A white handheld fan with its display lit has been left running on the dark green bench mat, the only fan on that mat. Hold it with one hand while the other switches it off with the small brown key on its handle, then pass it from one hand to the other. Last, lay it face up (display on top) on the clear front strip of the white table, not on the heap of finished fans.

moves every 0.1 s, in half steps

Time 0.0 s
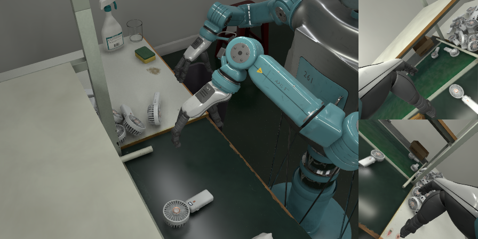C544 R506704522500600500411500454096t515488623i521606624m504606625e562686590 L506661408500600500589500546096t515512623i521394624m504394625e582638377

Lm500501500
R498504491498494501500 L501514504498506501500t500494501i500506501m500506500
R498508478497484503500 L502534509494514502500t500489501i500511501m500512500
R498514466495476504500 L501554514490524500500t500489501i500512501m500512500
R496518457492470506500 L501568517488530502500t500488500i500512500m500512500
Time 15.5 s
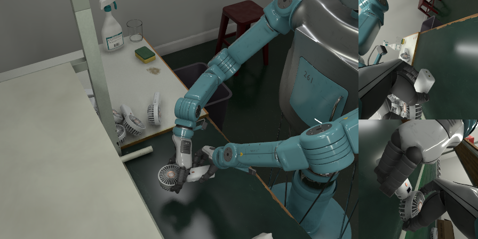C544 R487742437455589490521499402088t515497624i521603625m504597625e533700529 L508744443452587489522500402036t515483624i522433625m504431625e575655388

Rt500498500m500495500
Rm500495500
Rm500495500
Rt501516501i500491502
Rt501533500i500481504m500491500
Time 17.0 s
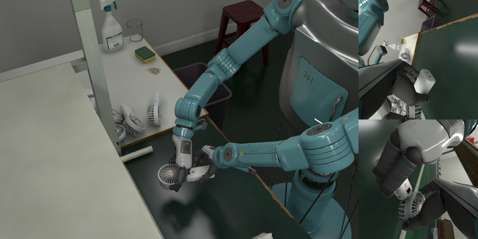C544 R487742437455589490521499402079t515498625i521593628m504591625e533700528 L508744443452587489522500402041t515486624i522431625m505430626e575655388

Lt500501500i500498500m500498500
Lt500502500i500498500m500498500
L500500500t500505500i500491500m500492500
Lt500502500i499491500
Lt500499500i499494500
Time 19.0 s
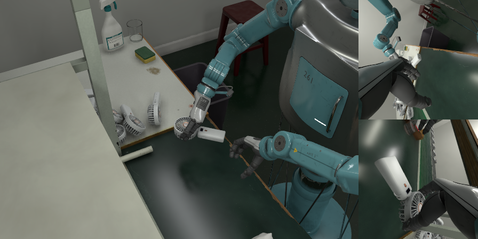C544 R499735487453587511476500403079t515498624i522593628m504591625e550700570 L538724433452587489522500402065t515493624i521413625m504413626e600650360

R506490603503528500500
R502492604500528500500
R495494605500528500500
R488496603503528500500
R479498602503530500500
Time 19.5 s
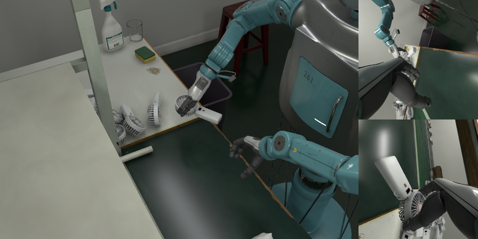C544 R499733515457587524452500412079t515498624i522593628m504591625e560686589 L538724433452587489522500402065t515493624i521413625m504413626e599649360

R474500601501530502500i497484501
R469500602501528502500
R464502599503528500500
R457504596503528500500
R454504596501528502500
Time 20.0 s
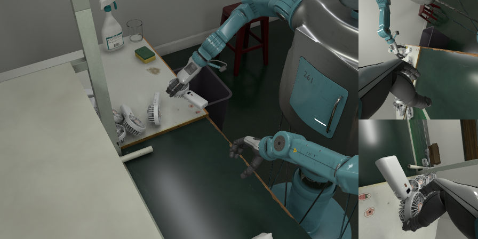C544 R490734542464587535432501427079t515498624i521593628m504591625e568677597 L538724433452587489522500402065t515493624i521413625m504413626e599650360

R454504596501528502500
R454506596501528502500
R453508592501526502500
R457514586501526502500
R462526574501524502500
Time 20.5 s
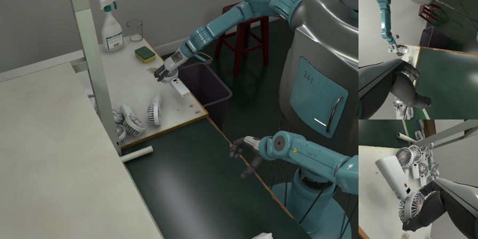C544 R479737567472586543416500446079t515498624i521593628m504591625e571677598 L538724433452587489522500402065t515493624i521413625m504413626e599650360

R471542560501516502500
R479552540501508502500
R487554526500504500500
R493548513
R497542505
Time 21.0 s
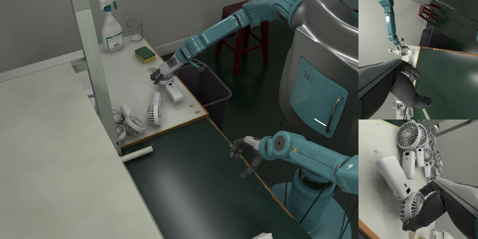C544 R475750575475586545413500451079t515498624i521593628m504591625e569683594 L538724433452587489522500402065t515493624i521413625m504413626e599650360

R500532503
R500522503
R498514501
hold
hold
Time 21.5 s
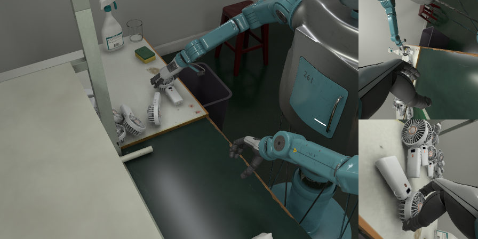C544 R474754576475586545413500451079t515498624i521593628m504591625e569686592 L538724433452587489522500402065t515493624i521413625m504413626e599650360

hold
Rt501524501i499493501m501493500
Rt500499500i500501500m500499500
Rm500501500
Rt500499500i500502500m500502500
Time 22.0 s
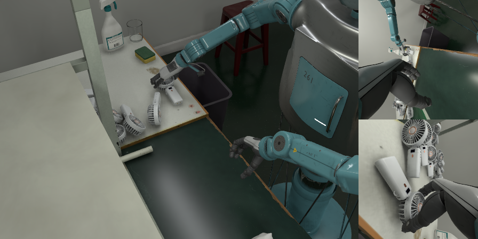C544 R474754576475586545413500451083t515495624i521594628m504592625e569686592 L538724433452587489522500402065t515493624i521413625m504413626e599650360

Rt500499501m500502500
Rt500499500m500503500
Rt500498500
hold
R500492500t500495499i500505499m500507500
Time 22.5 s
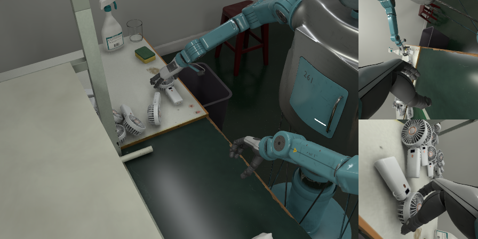C544 R474754576475586545413500451088t515492624i521594628m503595625e569686592 L538724433452587489522500402065t515493624i521413625m504413626e599650360

R500474500t500495499i500510497m500512500
R506452498i500512497
R513434494i500508498
R530426486m501501500
R552428476
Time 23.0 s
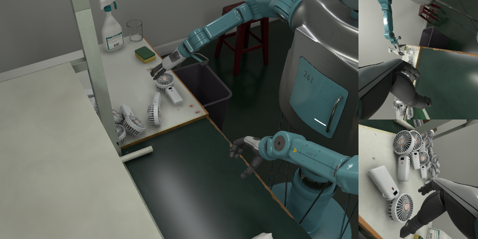C544 R479739573474586545413500451096t515487623i521604625m504606625e572679597 L538724433452587489522500402065t515493624i521413625m504413626e599650360

R564436468
R564446468
R554458474
R540470480
R526482487
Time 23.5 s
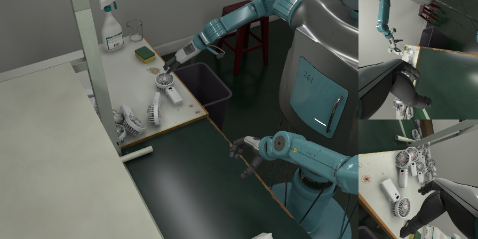C544 R493727566474586545413500451096t515487623i521604625m504606625e584677599 L538724433452587489522500402065t515493624i521413625m504413626e599650360

R512492496
hold
hold
hold
hold
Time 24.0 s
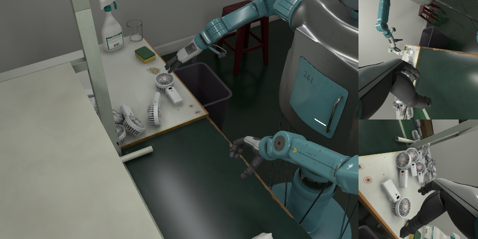C544 R494727566475586545413500451096t515487623i521604625m504606625e585677599 L538724433452587489522500402065t515493624i521413625m504413626e599650360

hold
hold
hold
hold
hold
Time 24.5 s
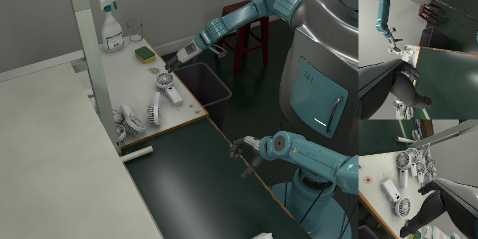C544 R494727566475586545413500451096t515487623i521604625m504606625e585677599 L538724433452587489522500402065t515493624i521413625m504413626e599650360

hold
hold
hold
hold
hold
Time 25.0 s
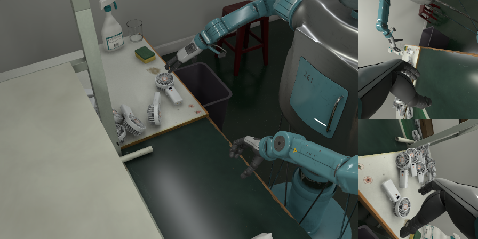C544 R494727566475586545413500451096t515487623i521604625m504606625e585677599 L538724433452587489522500402065t515493624i521413625m504413626e599650360

done
